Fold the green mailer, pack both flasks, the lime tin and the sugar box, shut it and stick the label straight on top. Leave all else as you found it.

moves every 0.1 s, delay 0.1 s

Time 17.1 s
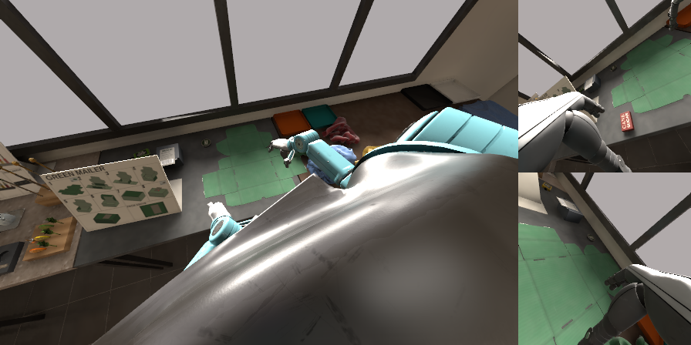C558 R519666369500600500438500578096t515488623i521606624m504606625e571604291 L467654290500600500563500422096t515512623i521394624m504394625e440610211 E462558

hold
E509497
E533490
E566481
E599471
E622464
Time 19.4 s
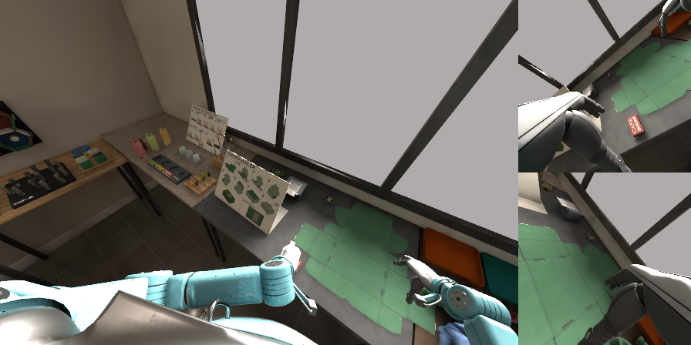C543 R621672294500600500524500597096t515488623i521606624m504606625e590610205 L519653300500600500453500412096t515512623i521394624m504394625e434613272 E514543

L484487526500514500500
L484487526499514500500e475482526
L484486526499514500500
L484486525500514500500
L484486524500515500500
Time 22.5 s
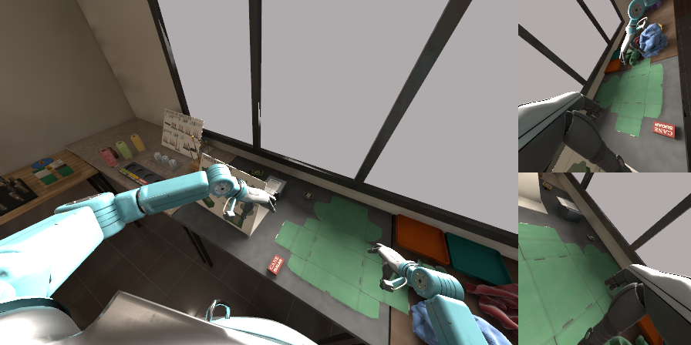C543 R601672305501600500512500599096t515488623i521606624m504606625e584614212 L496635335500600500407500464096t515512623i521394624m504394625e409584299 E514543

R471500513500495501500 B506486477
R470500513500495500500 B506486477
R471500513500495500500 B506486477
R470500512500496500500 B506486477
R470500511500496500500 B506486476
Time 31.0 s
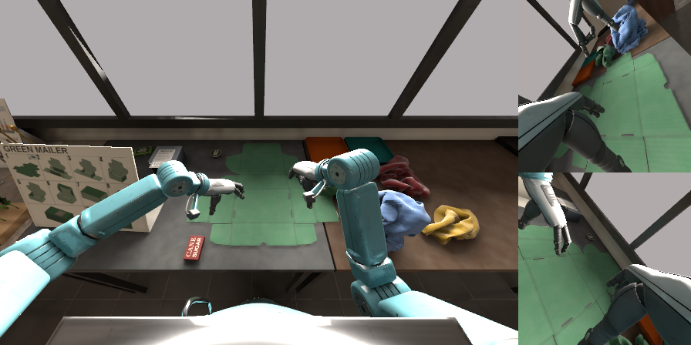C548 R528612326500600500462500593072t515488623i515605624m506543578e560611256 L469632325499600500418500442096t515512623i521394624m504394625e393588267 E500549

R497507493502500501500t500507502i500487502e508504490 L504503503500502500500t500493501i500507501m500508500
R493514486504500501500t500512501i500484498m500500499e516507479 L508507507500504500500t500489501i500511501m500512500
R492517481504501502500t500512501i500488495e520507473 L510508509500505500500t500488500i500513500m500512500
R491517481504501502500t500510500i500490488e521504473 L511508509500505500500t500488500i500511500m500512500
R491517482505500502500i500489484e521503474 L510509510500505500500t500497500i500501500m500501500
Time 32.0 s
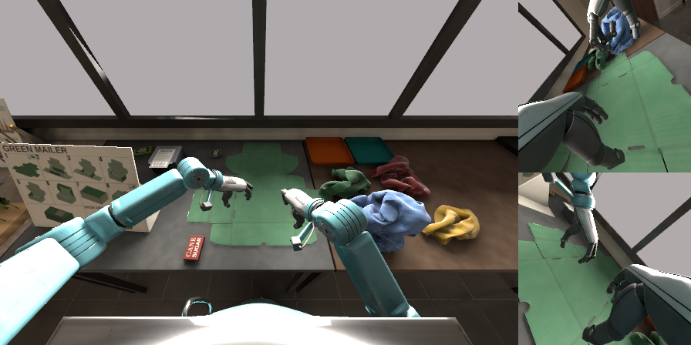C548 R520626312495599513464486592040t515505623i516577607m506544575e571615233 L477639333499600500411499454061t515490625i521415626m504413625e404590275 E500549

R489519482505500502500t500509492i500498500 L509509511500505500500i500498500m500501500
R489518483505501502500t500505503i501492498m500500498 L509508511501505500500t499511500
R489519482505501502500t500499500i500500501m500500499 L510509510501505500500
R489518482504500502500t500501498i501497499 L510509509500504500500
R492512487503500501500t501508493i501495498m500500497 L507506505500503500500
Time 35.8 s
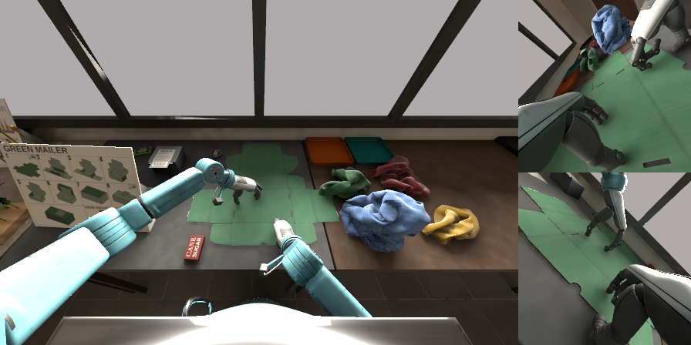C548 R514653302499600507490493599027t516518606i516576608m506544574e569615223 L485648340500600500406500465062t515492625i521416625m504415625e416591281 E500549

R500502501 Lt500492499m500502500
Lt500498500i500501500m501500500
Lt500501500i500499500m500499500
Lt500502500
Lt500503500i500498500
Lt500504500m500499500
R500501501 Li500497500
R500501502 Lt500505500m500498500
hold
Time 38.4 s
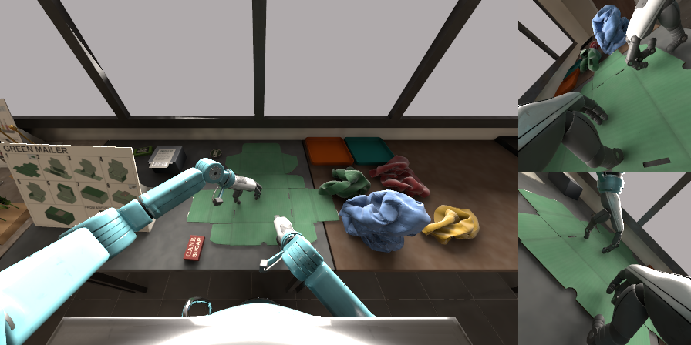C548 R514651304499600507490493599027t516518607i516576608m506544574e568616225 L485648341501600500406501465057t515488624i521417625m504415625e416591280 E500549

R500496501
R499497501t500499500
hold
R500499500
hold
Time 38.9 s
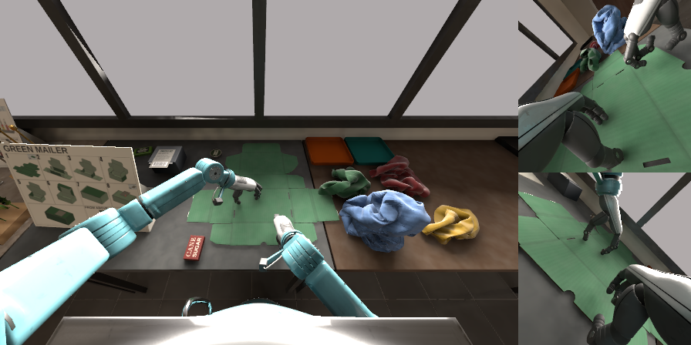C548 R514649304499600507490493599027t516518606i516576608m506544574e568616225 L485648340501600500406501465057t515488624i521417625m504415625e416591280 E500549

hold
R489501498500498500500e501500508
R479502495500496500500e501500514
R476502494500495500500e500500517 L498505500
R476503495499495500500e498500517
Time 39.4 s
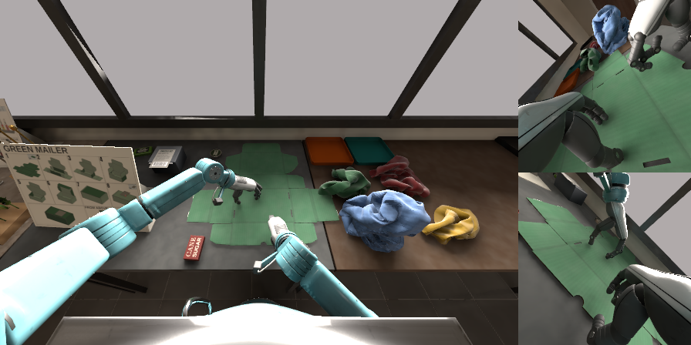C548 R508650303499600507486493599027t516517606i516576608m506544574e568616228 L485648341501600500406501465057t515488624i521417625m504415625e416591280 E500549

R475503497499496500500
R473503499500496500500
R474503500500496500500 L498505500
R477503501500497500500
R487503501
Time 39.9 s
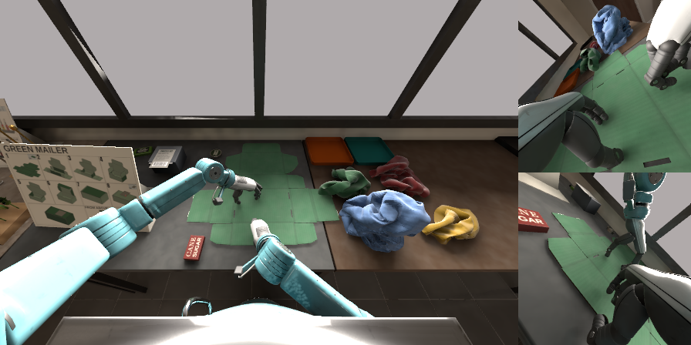C548 R495651301499600507479493598027t516517606i516576608m506544574e562616234 L485648341501600500406501465058t515488624i521417625m504415625e416591281 E500549

R495504501500499501500
R500504501
R500504500
R500503500e502500503
R500503501
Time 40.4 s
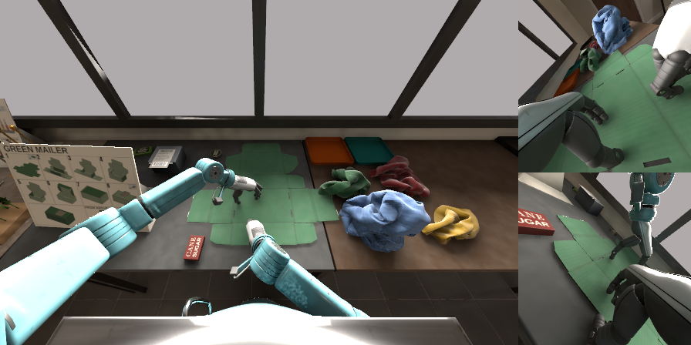C548 R493653301498600507478493597027t516517606i516576608m506544574e560616235 L485648341501600500406501465058t516489624i521417625m504415625e416591281 E500549

R500502503
R499501504
R499501504
R500502504
R500502503i500501500
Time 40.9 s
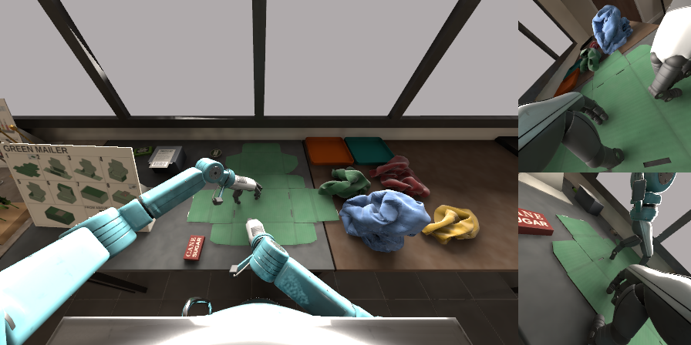C548 R492653303498600507478493597027t516517606i516576607m506544574e560616236 L485648341501600500406501465058t515489624i521417625m504415625e416591281 E500549

R500501503t501500500
R500500502502500500500
R499499502504500501500
R499498502505500501500
R500498501505500501500 L498505500
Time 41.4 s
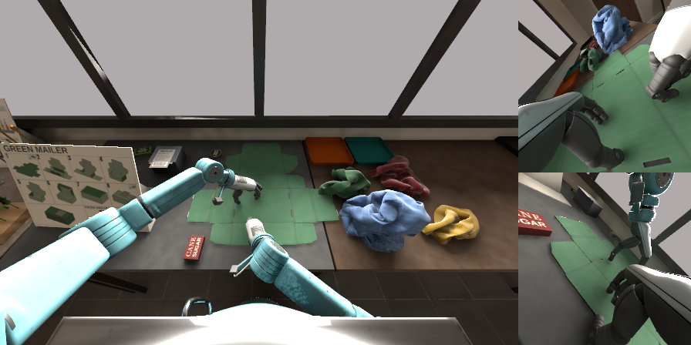C548 R492653303497599510478490597028t516517607i516577607m506544574e560616236 L485648341501600500406501465058t515489624i521417625m504415625e416591281 E500549

R500497501505500501500t500501500
R500496501505500501500
R501496501505500501500
R501496501505500501500t499502499
R501497501505500501500
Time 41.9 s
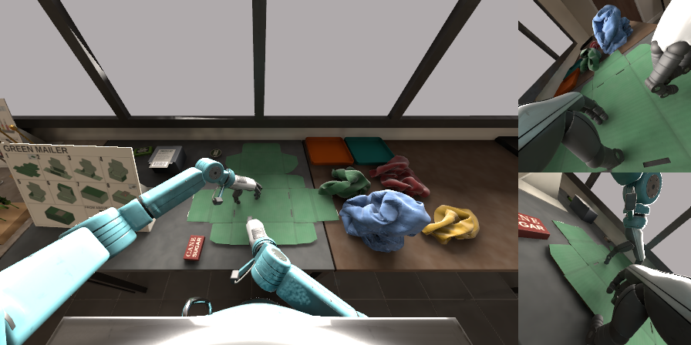C548 R492651304496598520478480595029t517517607i516577607m506544574e563616233 L485648341501600500406501465059t515489624i521416625m504415625e416591281 E500549

R500497501504500501500t498502499
R500496502504500501500
R500496502504500501500t498502499
R500496502505500501500
R500496502504500501500
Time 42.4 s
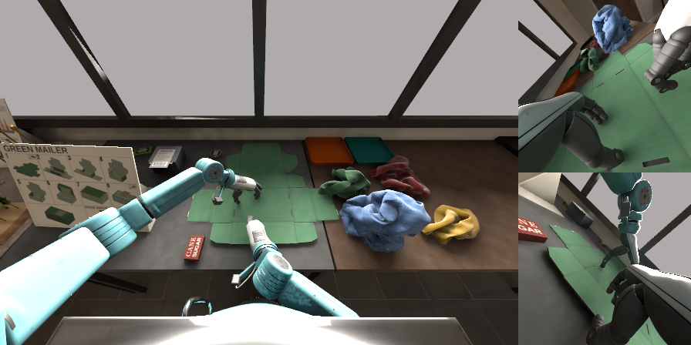C548 R492650304494596526479473594028t516517607i516577607m506544574e564616231 L485648341501600500406501465059t515489624i521416625m504415625e416591281 E500549

R500496502503500501500t499502498
R500497501t501499500
R500497500
R500497501
R500497501
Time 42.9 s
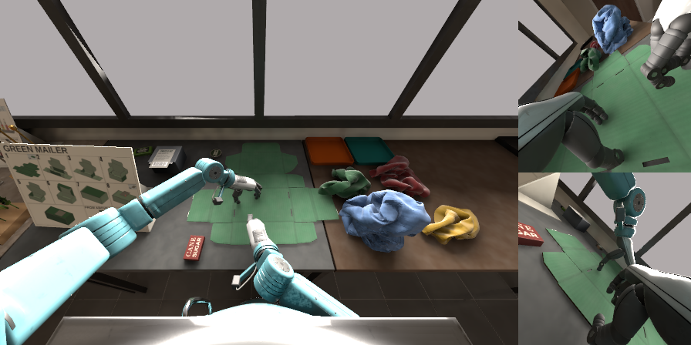C548 R492647304493595530479469593027t516518606i516577607m506544574e564616230 L485648341501600500406501465059t515490624i521416625m504415625e416591281 E500549

R500497502
hold
hold
hold
R507499495502497500500 L495493497500502501500i500499500
R514497490503494501500 L492482494500503501500t500503500i500498500m500498500
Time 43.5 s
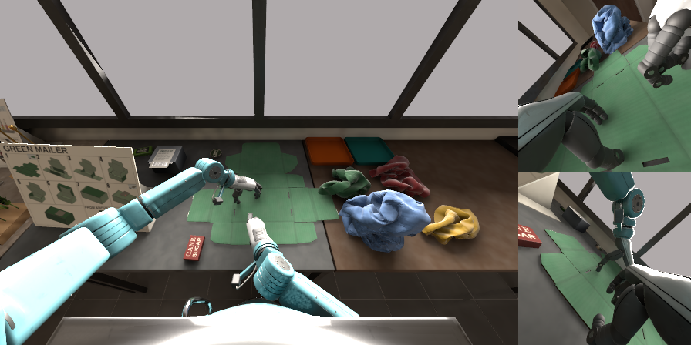C548 R492646305493595530479469593028t516518606i516577607m506544574e566616230 L485648341500600500406500465060t515490624i521415625m504415625e415591280 E500549

R517497487504493502500 L488480489500504500500t500504500i500497500m500497500
R516497487504492502500e533493494 L484488482499506500500t500504500i500497500
R515498487504492501500 L480496479499506500500
R516498488504492501500 L478499479500506500500
R517498487504492501500 L478500478500506500500i500499500
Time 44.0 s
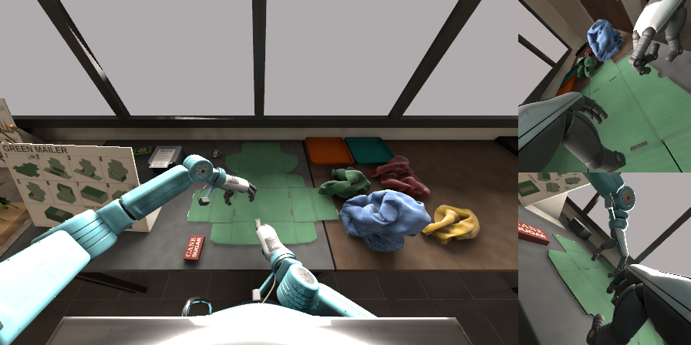C548 R501644298486592535467462586028t516518606i516577607m506544574e583612226 L476642332500600500404500474067t515494624i521412625m504412625e403589275 E500549

R518498486504493501500 L478500476499507500500
R516500485503493502500 L477501476499506500500
R515503484503494502500 L476502476500506500500
R514503485503494502500 L477501476500506500500
R514503485502494501500 L478500476499506500500
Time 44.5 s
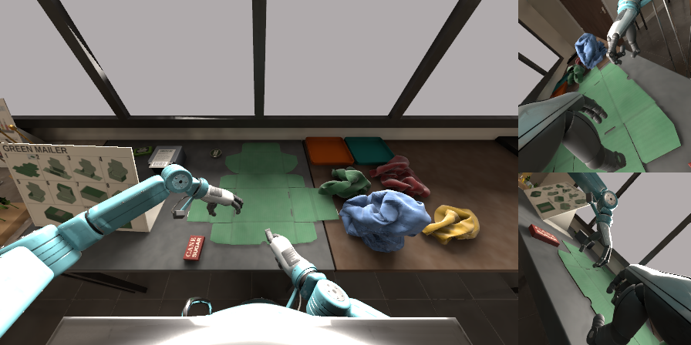C548 R509644290479590539458456579028t516518606i516577607m506544574e597605220 L464642320500600501401500485068t515495624i521412625m504412625e391587266 E500549

R514503485502494501500e521484493 L479499476499506500500
R514503485503494502500 L479499476500507500500
R514504485503494502500 L479499477500507500500
R513506487502495501500 L479499477499506500500
R509511494 L478500478499506500500
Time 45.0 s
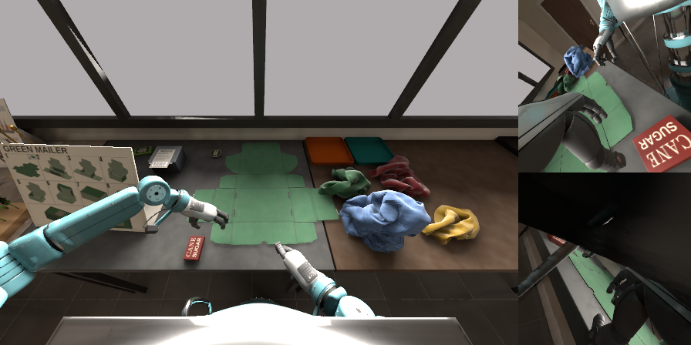C548 R516646283472587540450451572028t516518606i516577607m506544574e606597215 L453642307500600501400500496068t515495624i521411625m504412625e381582257 E500549

R505518500 L479502478499506500500
R502520503500500500500 L481506478500505500500
R502519503 L485509478500505500500
R502512502 L492507486
L498503495
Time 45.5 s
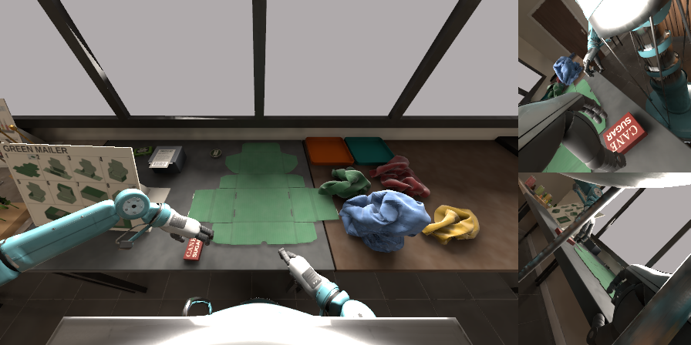C548 R518654283471587540449450570028t516518606i516577607m506544574e603599212 L444644297500600500400500505068t515495624i521411625m504412625e375578250 E500549

hold
hold
L500503500
L500506500
L500507500
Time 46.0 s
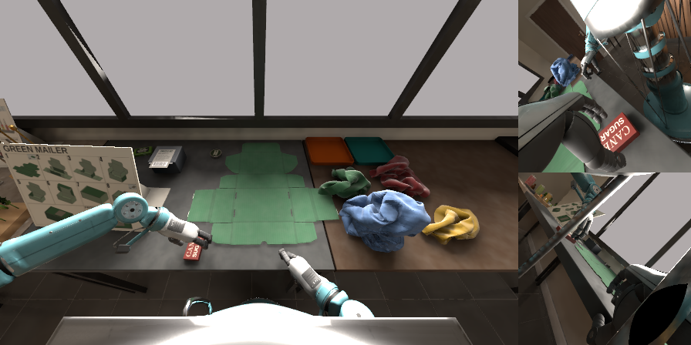C548 R519655283471587540450450571028t516518606i516577607m506544574e603599211 L444645295500600500400500506068t515495624i521411625m504412625e374577249 E500549

L500507500
L501507499
L501507499
hold
hold
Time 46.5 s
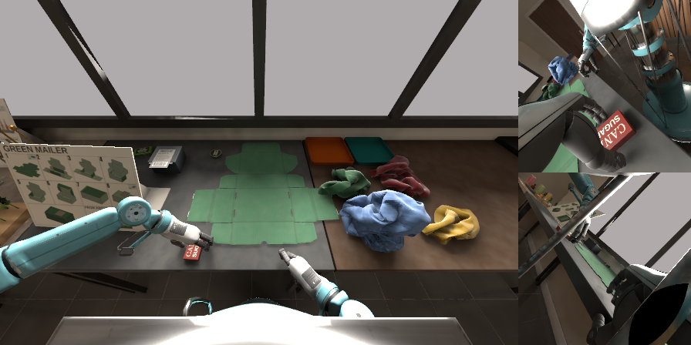C548 R519655283471587540450450571028t516518606i516577607m506544574e603599211 L444649295500600500400500506068t515495624i521411625m504412625e375579249 E500549

hold
Lt500493500i500505500m500505500
hold
Li500505500m500505500
Lt500495500i500505500m500505500
Lt500495500i500505500m500505500
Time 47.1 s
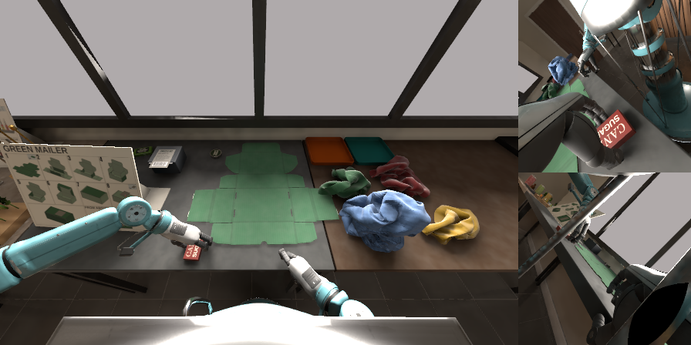C548 R519655283471587540449450571028t516518606i516577607m506544574e603599211 L444649295500600500400500506056t515488624i521417625m504417625e375579249 E500549

Li500505500m500505500
Lt500496500i500505500m500505500
Lt500497500i500505500m500505500
Lt500496500i500505500m500505500
Lt500499500i500501500m500499500
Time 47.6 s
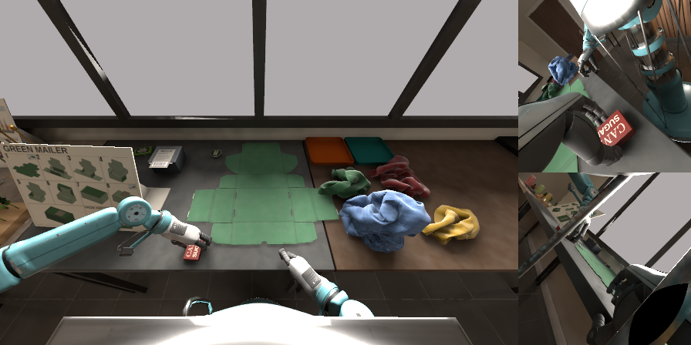C548 R519655283471587540450450571028t516518606i516577607m506544574e603599211 L444649295500600500400500506045t515484624i521424626m504424625e375579249 E500549

Lt500493500i500503500m500501500
Lt501488498i500506499m500502499
Lt501486498i500507499m500504499
Lt501486498i500509498m500506499
Li500510498
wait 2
L494493500
L487486501500499500500
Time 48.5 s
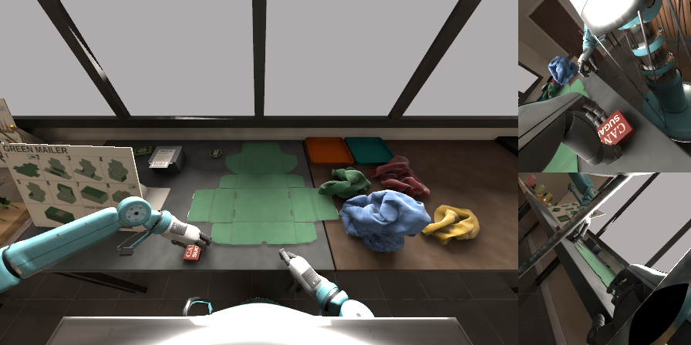C548 R519655283471587540450450571028t516518606i516577607m506544574e603599211 L443648295500600500400500506043t515483624i521425625m504424625e375578248 E500549

L479488501
L474495500500499500500
L470499500500498500500
L470499499
L469499499500499500500
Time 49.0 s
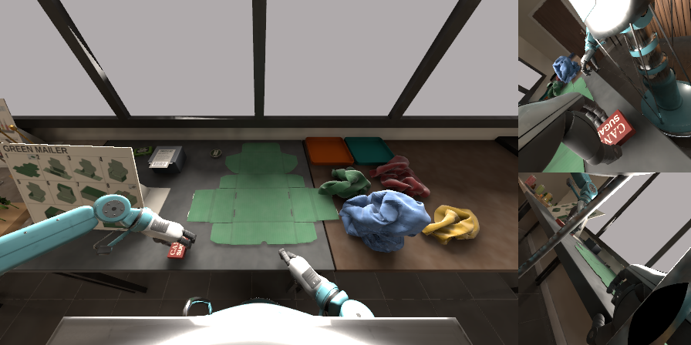C548 R519655283471587540450450571028t516518606i516577607m506544574e603599211 L430644295500600500400500504043t515483624i521425625m504424625e369571244 E500549

L469499499500498500500
L470499498
L471497499
L471498499499499501500
L470499500499498501500
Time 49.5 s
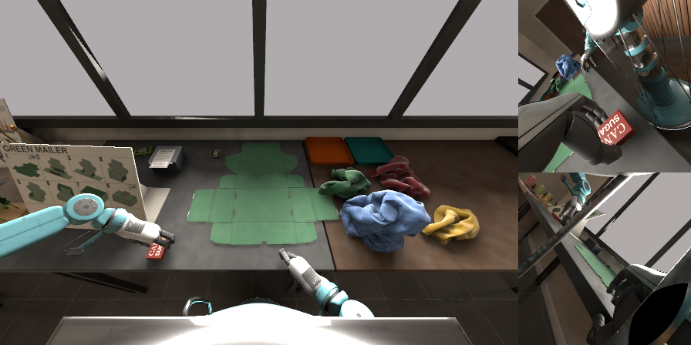C548 R519655283471587540450450571028t516518606i516577607m506544574e603599211 L415644294500600500400500502043t515483624i521425625m504424625e366565240 E500549

L470500499500498500500
L471501499
L473505499500499500500
L477508499
L486506500
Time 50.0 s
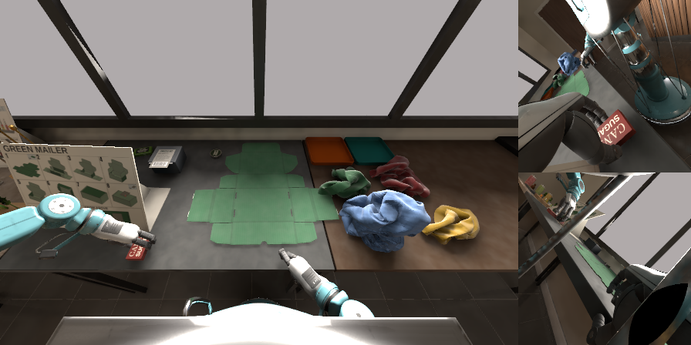C548 R519655283471587540450450571028t516518606i516577607m506544574e603599211 L400645294500600500400500499043t515483624i521425625m504424625e365560238 E500549

hold
hold
L501500500
hold
L500503500
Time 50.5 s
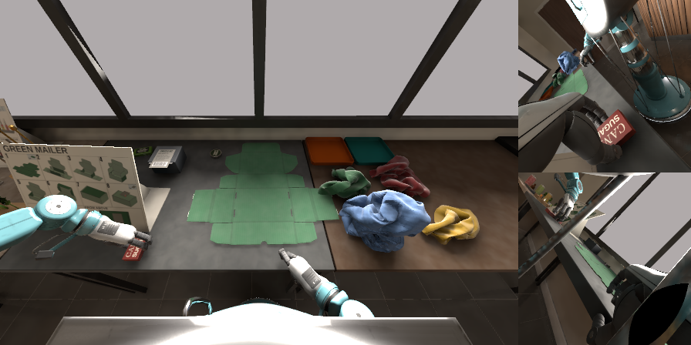C548 R519655283471587540450450571028t516518606i516577607m506544574e603599211 L398646294500600500400500499043t515483624i521425625m504424625e365561238 E500549

L501505499
L501506499
L500506499
hold
L500502500
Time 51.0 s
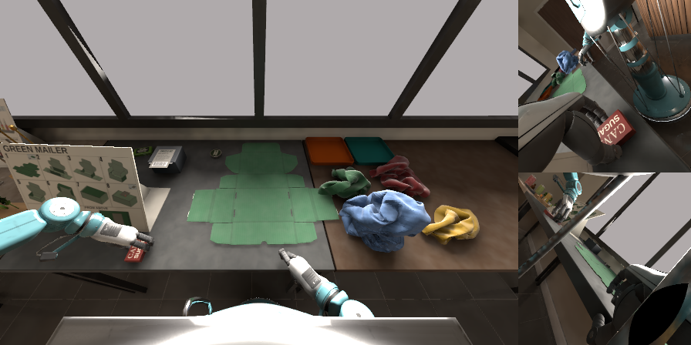C548 R519655283471587540450450571028t516518606i516577607m506544574e603599211 L398649293500600500400500499043t515483624i521425625m504424625e365563238 E500549

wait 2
Lt501489498i499506499m500503499
Lt500496500i500502500m500501500
Lt500501500i500499500m500499500
Lt500501500i500499500m500499500
Lt500502500i500498500m500498500
Lt500502500i500498500m500497500
Lt500506500i500495500m500494500
Lt500509500i500491500m500491500
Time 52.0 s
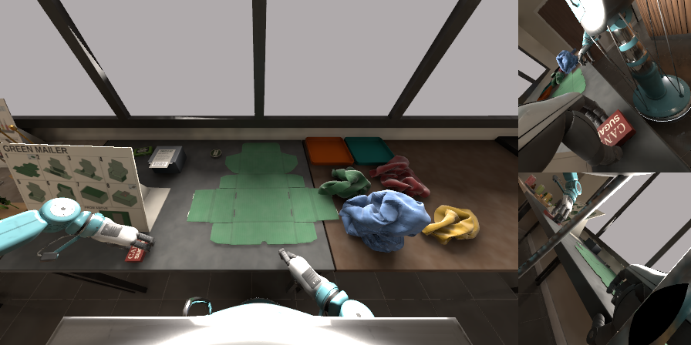C548 R519655283471587540450450571028t516518606i516577607m506544574e603599211 L398649293500600500400500499048t515485624i521422625m504422625e366563238 E500549

Lm500492500
Li500494500
hold
Li500499500
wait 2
L503486501
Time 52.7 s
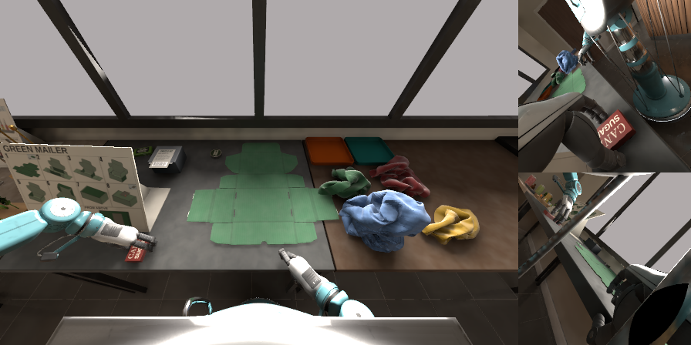C548 R519655283471587540450450571028t516518606i516577607m506544574e603599211 L398649293500600500400500499067t515494624i521413625m504412625e366563238 E500549

L509474503500499500500
L521477506500498500500
L533489509500497500500
L539496511500496500500e504510510
L540498511500496500500
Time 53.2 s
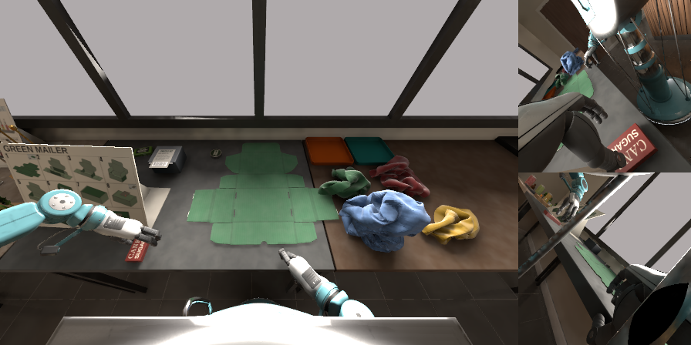C548 R519655283471587540450450571028t516518606i516577607m506544574e603599212 L406641296500600500400500496067t515494624i521413625m504412625e365560238 E500549

L540498512500496499500
L540499511500497499500
L537500513501497500500
L533501516501496500500
L532501519500495500500
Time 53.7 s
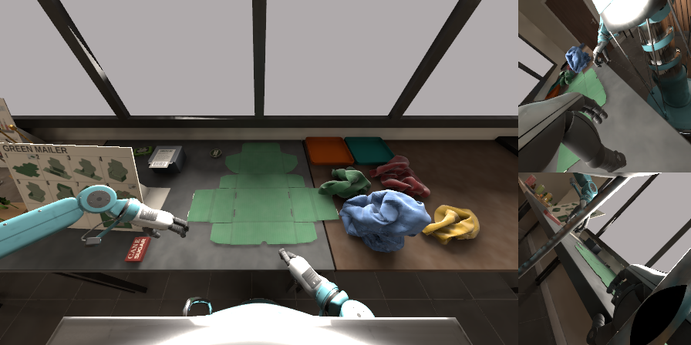C548 R519655283471587540450450571028t516518606i516577607m506544574e603599211 L429640303500600500401500489067t515494624i521413625m504412625e370571247 E500549

L533502521500496500500
L535503521500496500500
L536503520500496499500
L536503520500496499500
L536503521501496500500
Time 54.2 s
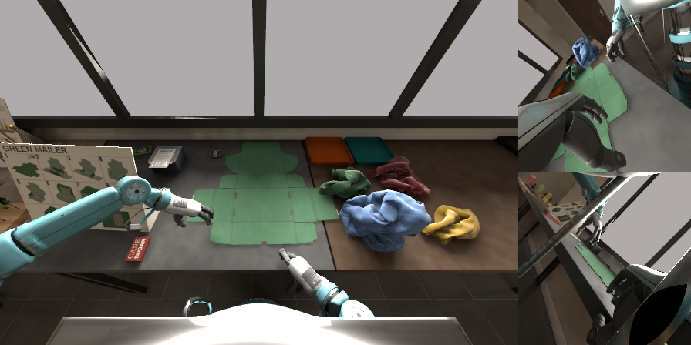C548 R519655283471587540450450571028t516518606i516577607m506544574e603599211 L447641314500600499402500481067t515494624i521413625m504412625e381582258 E500549

L536503522501496500500
L535503522501496500500
L534502522500495500500
L534502522500495500500e528506522
L534502522501496500500
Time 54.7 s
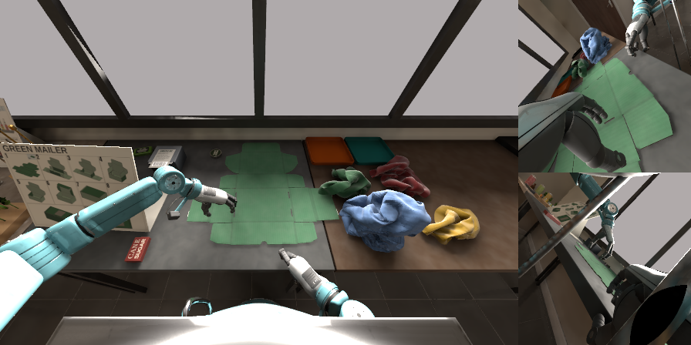C548 R519655283471587540450450571028t516518606i516577607m506544574e603599211 L465643326500600499404500473067t515494624i521413625m504412625e396588271 E500549

L534501522501496500500
L534501521500496500500
L533501521501496500500
L530507517501496500500
L525511512
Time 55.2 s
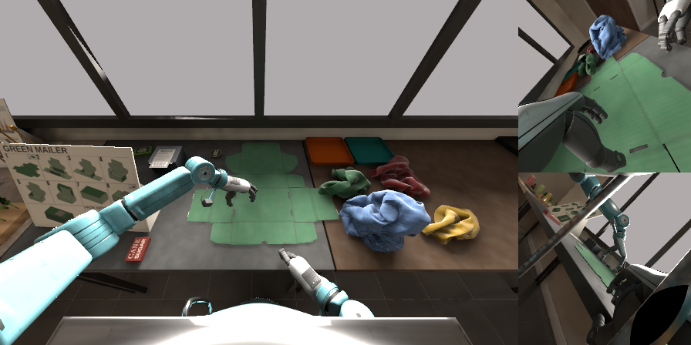C548 R519655283471587540450450571028t516518606i516577607m506544574e603599211 L481644336500600499405500467067t515494624i521413625m504412625e410590279 E500549

L514509507
hold
L500500500
L500500499500499500500
L500500500
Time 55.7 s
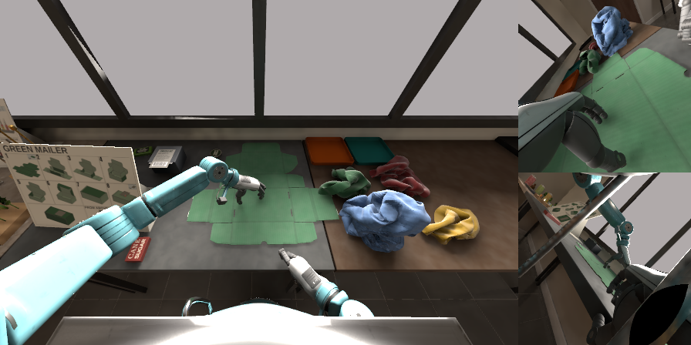C548 R519655283471587540449450571028t516518606i516577607m506544574e603599211 L488647340500600500406500465067t515494624i521413625m504412625e417591281 E500549

hold
hold
L500502500
L500504499
L500505499
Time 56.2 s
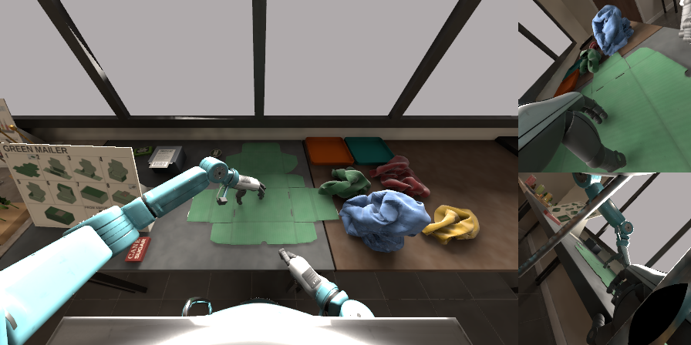C548 R519655283471587540450450571028t516518606i516577607m506544574e603599211 L488648340500600500407500465067t515494624i521413625m504412625e417591281 E500549

L499505500
hold
L499503500
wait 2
R499499500 L496503494
L494503489
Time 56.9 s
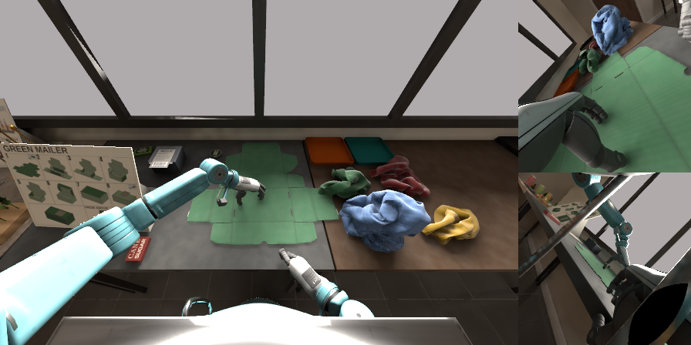C548 R519655283471587540450450571028t516518606i516577607m506544574e603599212 L488648340500600500406500465067t515494624i521413625m504413625e417591281 E500549

L494503485t500499500
R499499500 L495502485
L497502485
R500499499 L498502485
R500500499 L499502484m501502501
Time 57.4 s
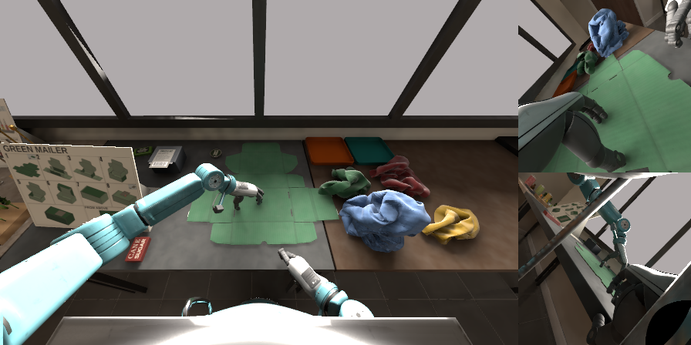C548 R518655283471587540450450571028t516518606i516577607m506544574e603599212 L486648334500600500407500464067t515494624i521413625m504411625e412593277 E500549

L498502484
L498502485
L498503485
R500499500 L498503485
L499503485
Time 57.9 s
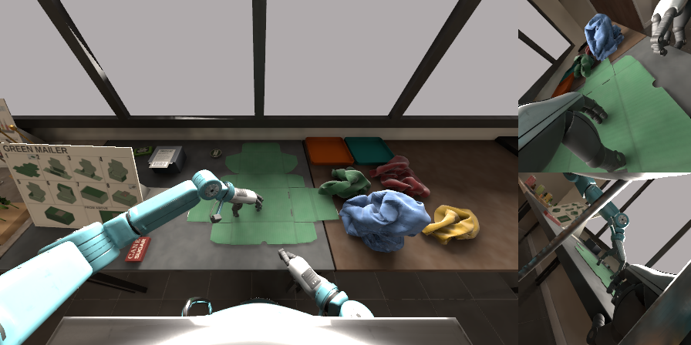C548 R518655283471587540450450571028t516518606i516577607m506544574e603599212 L486648326500600501407501464066t515494624i521413625m504412626e408594273 E500549

L499503485m501501500
R499499500 L498503485
L498503490
Lm500501500
hold
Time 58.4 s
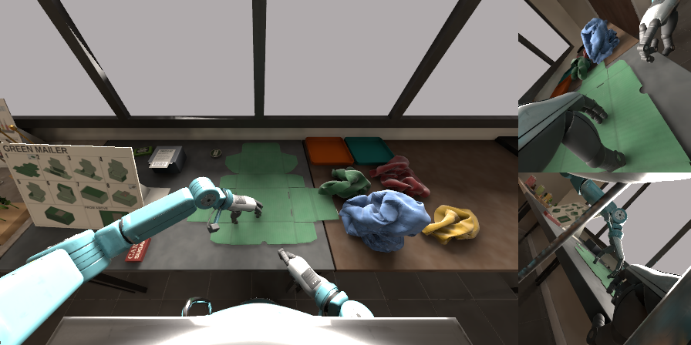C548 R518654283471587540449450571028t516518606i516577607m506544574e603599212 L485648320501600501407501464066t515494624i521413625m504412625e405595270 E500549

hold
L499495500t500506500i500494500m500495500
L499489503t500514500i500489500m500488500
L500490510t500516499i500485499m500483499
L501496515t500513498i500487499m500486500
L503499518
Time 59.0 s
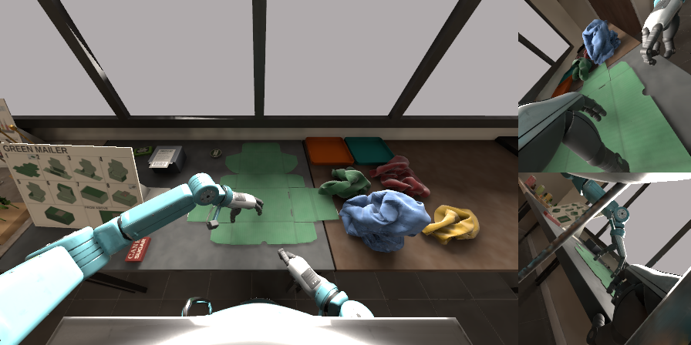C548 R518654283471587540450450571028t516518606i516577607m506544574e603599212 L485645322500600500407500464089t515506625i521402625m504402625e405594272 E500549

L504499518
L505500518
L506500518
L506500518
L505499518
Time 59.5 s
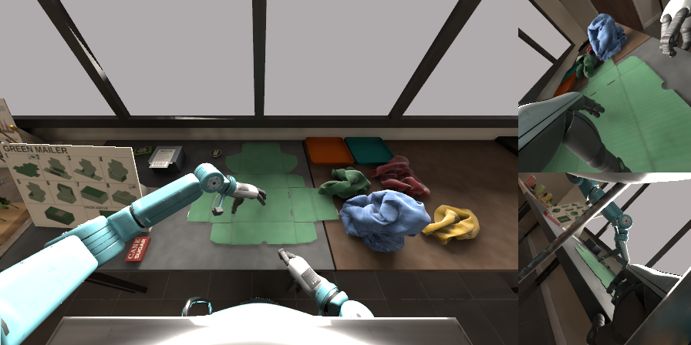C548 R518654283471587540450450571028t516518606i516577607m506544574e603599212 L487645331500600499406500465096t515512623i521394624m504394626e411592277 E500549

L504498518
L503499518
L503503517
L502507515
L502506509
